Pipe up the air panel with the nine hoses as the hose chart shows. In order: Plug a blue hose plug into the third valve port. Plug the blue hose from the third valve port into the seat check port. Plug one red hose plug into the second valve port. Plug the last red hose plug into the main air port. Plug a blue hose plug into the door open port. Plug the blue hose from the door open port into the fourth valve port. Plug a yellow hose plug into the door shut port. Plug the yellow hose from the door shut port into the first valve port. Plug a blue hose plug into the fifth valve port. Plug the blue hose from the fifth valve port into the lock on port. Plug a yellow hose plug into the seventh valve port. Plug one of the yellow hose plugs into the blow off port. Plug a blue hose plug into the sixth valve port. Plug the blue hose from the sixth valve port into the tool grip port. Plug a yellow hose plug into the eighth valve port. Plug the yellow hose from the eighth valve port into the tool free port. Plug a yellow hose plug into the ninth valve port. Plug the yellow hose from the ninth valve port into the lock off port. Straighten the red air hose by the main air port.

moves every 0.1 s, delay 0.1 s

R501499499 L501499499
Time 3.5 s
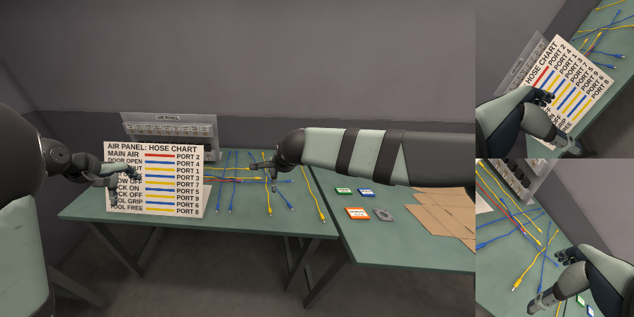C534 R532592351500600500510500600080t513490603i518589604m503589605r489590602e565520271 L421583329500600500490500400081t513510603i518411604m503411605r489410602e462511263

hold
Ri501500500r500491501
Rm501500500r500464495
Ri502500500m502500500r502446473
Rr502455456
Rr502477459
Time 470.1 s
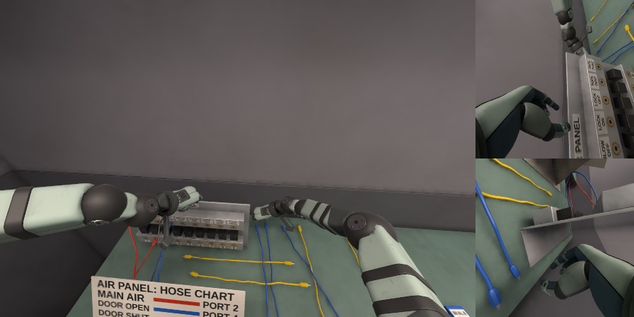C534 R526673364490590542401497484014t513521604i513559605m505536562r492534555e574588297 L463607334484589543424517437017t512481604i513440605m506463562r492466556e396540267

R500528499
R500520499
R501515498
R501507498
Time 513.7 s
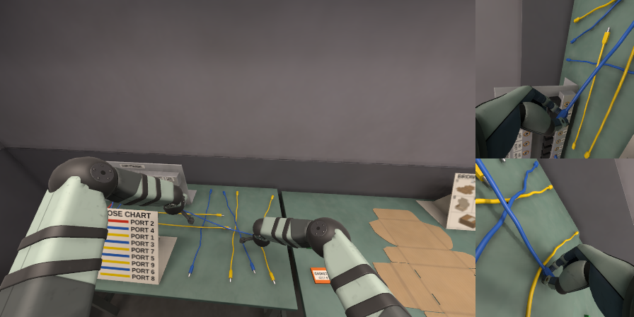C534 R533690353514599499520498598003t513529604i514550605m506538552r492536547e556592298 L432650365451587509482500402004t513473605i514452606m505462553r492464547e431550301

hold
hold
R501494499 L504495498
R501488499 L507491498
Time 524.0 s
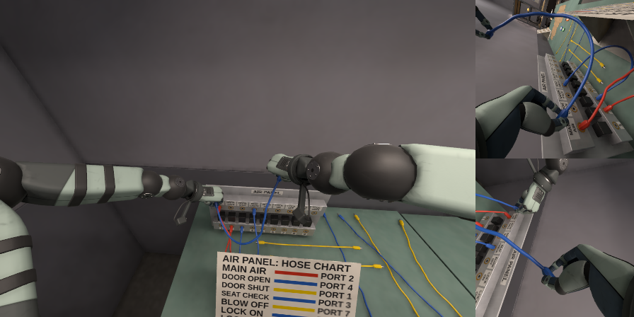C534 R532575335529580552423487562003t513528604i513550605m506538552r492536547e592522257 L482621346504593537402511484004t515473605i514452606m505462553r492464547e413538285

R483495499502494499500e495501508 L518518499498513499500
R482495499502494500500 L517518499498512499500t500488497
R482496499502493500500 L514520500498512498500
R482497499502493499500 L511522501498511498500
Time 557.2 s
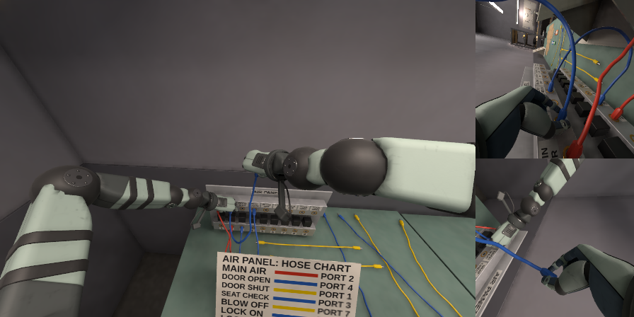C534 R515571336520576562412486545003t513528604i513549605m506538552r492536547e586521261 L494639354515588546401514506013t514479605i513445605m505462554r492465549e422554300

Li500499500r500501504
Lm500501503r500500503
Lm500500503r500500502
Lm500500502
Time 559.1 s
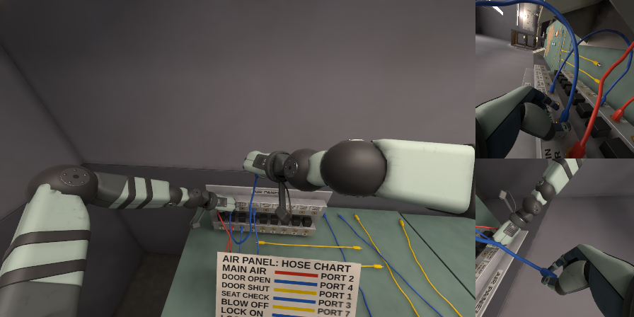C534 R516574336520576561412486546003t513528604i513549605m506538552r492536547e587522262 L494638352515588546401514507017t513481605i513440605m505463562r492466555e422552299

R512516501497499501500 L499490493
R514520501497499502500t500510498i502489496 L498487493
R516524501496499503500 L498484493
R516525502496498503500 L498483494500498500500
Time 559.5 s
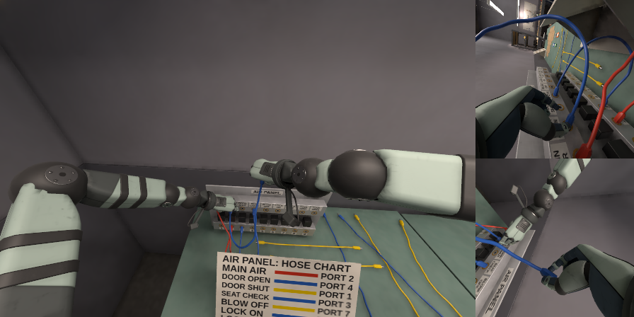C534 R521581337517579559412486545003t513528604i514549605m506538552r492536547e591526263 L493634350515588546401514507017t513481605i513440605m505463562r492466555e420550297

R516525502496498503500 L497483495500497500500
R515525502496499503500 L496483496500496500500
R513525501496499502500 L494483496499496500500
R511526501496498502500 L492482497499496501500
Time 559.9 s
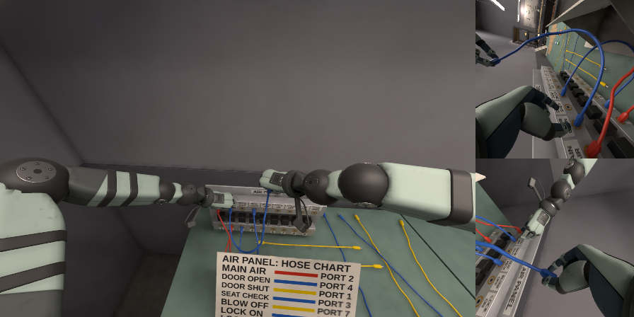C534 R527592338513583554411485544003t512528605i514549605m506538552r492536547e599533265 L492627348513588546401514502017t513481605i513440605m505463562r492466555e418545293

R509526502496498503500t502511496i501490496e512522508 L491482497500496501500
R509527502496498503500 L491482498500496500500
R507527502496498502500 L490483498500496500500
R506527503497497502500 L489484498499495500500
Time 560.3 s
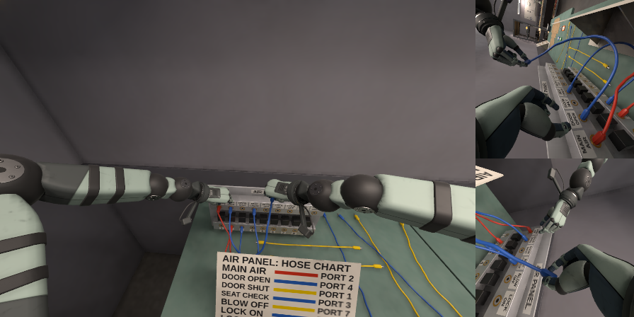C534 R531603339508587549411484542003t512528604i514549605m506538552r492536547e604541268 L488619348510588546401514496017t513481605i513440605m505463562r492466555e415540288

R506527503497496502500 L489485498499496500500
R506527502497495502500 L489486498500496501500
R506528502497495502500t503511497 L489487498500496501500
R505528502497495502500 L489490497499495500500
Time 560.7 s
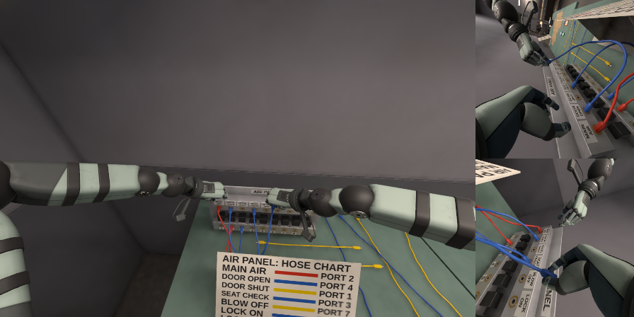C534 R534617341502589545408484537003t512528604i514549605m506538552r492536547e607550271 L482613347506588546401513489017t513481605i513440605m505463562r492466555e411535282

R505528502497495502500 L490491497499495500500
R504529502497495501500e502520509 L489492497500494500500e493498493
R503529502497495501500 L489492497500494501500
R502529502497495502500 L489492497499494501500
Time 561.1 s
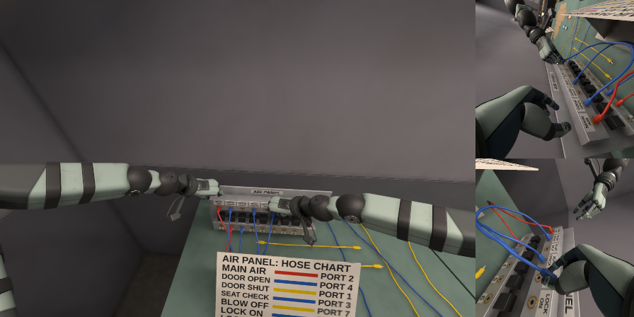C534 R535628342498591541406484531003t513527605i514549605m506538552r492536547e608556273 L478610346503589546403513482017t513481605i513440605m505463562r492466555e409534279

R501529502498495502500 L489492498500494500500
R501529501498496501500 L488493497500494500500
R500529501498496500500 L488493496499494501500
R499528501498496500500 L488493497499494501500
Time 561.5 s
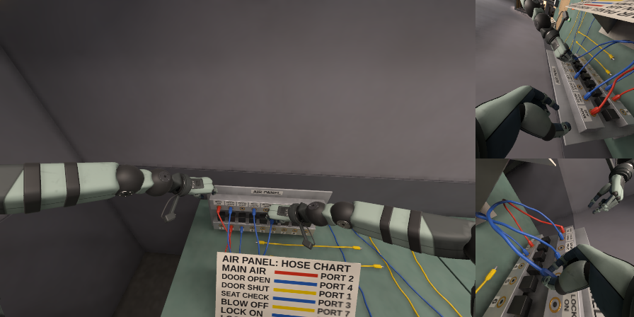C534 R535641343494593537405483526003t513527605i514549605m506538552r492536547e607563277 L473607346499589545404512473017t513481605i513440605m505463562r492466555e406533275

R499528500498496500500 L488493497500494500500
R499528500498497500500 L488494497500494500500
R498529500498497500500 L487493496499494501500
R497528500498496500500e491521510 L487494497499494501500
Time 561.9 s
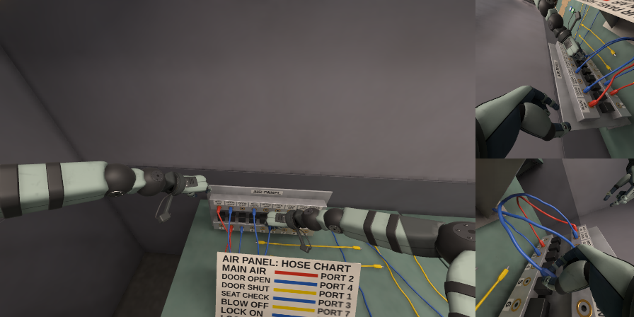C534 R535653343492594533404484521003t513527605i514549605m506538552r492536547e604570281 L468605345494589544407511465017t513481605i513440605m505463562r492466555e405531270

R496528500499495500500 L487495497499494500500
R494529500499495500500 L487495497500494500500
R491529500499495500500 L486495497500494501500
R488527500499495500500 L485496497499494501500
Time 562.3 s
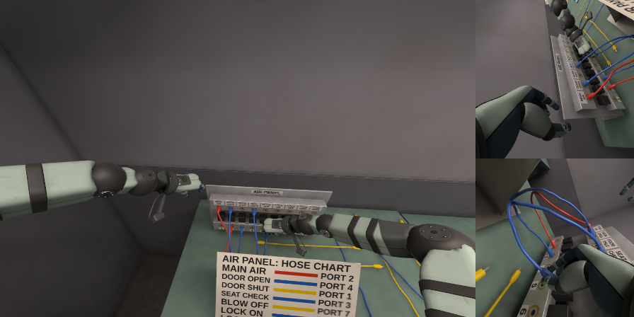C534 R532667344489595530402485513003t513527605i514549605m506538552r492536547e598580287 L462602344489590543411510456017t513481605i513440605m505463562r492466555e402530265

R486525501500496500500 L486496496499494500500
R483520502500496500500 L486497496500494500500e494503494
R481515502500496500500 L486497496500494501500
R480510503500496500500 L487498497499495501500
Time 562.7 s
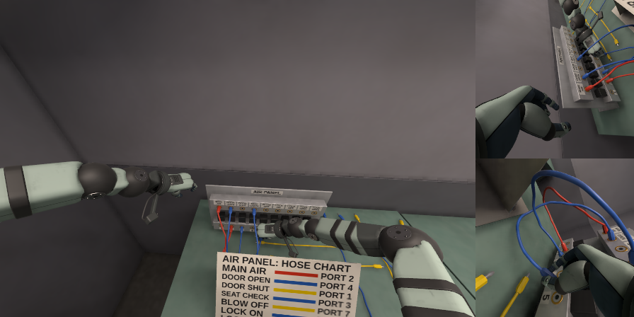C534 R526676345487595529402485508003t514527605i514549605m506538552r492536547e592586290 L456601343486590541415510449017t513481605i513440605m505463562r492466555e400531262

R482506505500497500500 L489499497499496501500
R486503504500498500500 L492499498500497500500
R489501503 L495499498500497500500
R494500501500499500500 L498499498
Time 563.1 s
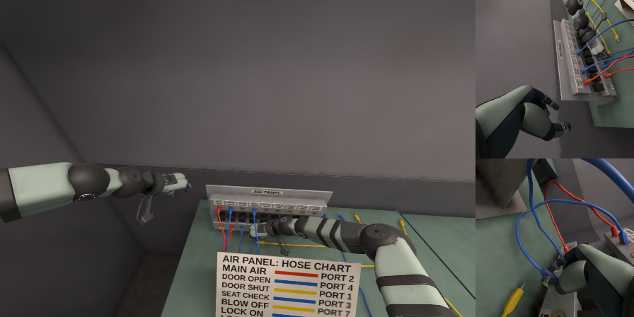C534 R519679347486595528401485504003t514527605i514549605m506538552r492536547e584590293 L452601342483590539418509444017t513481605i513440605m505463562r492466555e399531259

hold
hold
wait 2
Ri501491497
L501501499
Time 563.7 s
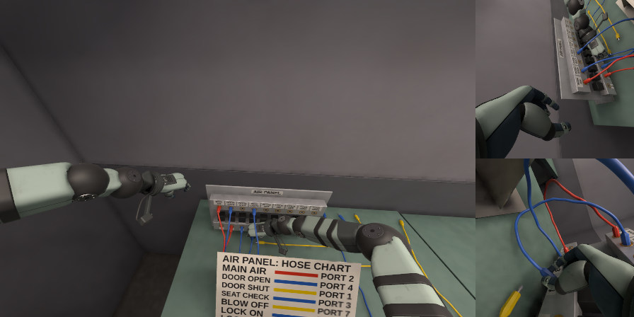C534 R518679347486595528401485503003t514527605i514549605m506538552r492536547e583590294 L451601342483590539418509443017t513481605i513440605m505463562r492466555e399531259

hold
hold
hold
L500500498
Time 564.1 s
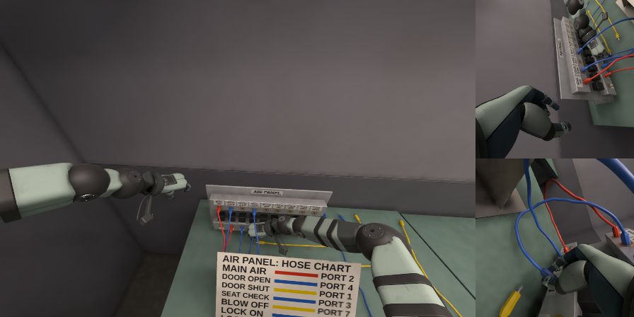C534 R518679347486595528401485503003t514528605i513549605m506538552r492536547e583590294 L452602342483590539418509443017t513481605i513440605m505463562r492466555e399531260

hold
hold
hold
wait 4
R501498501499499500500
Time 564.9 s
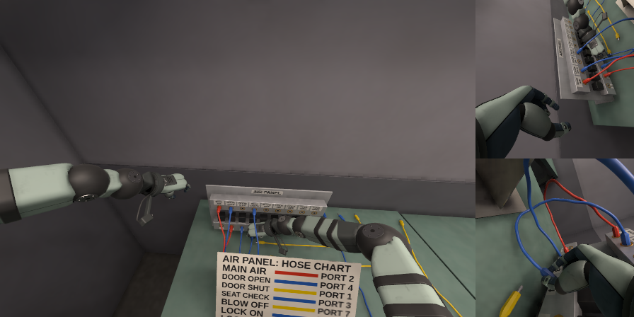C534 R518679347486595528401485503003t514528605i513549605m506538552r492536547e583590294 L451602342483590539418509443017t513481605i513440605m505463562r492466555e399531260

R501498503499497501500
R501498504499497501500
R501499503499497500500
hold
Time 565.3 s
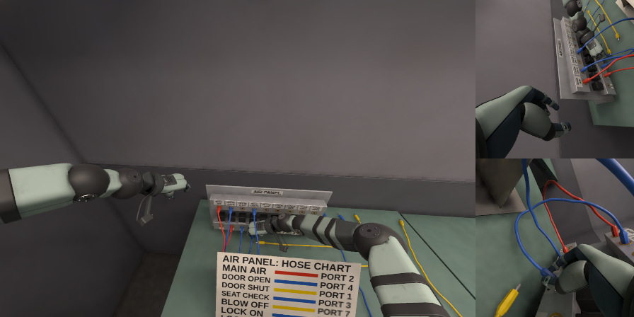C534 R518678349485595526401484500003t514528605i513549605m506538552r492536547e582590294 L451602342483590539418509443017t513481605i513440605m505463562r492466555e399531260

hold
Rt500512496
hold
hold
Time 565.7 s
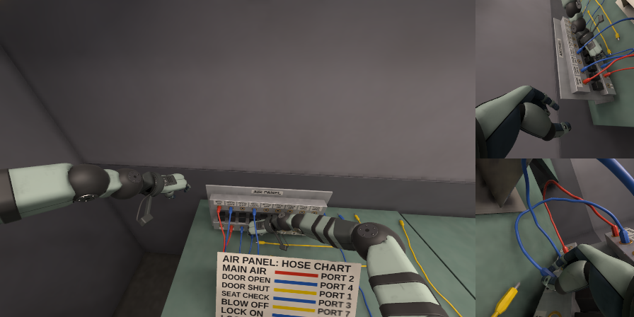C534 R518678349485595526401484499003t513528605i513549605m506538552r492536547e581591294 L451602342483590539418509443017t513481605i513440605m505463562r492466555e399531260

hold
R500498499
hold
hold
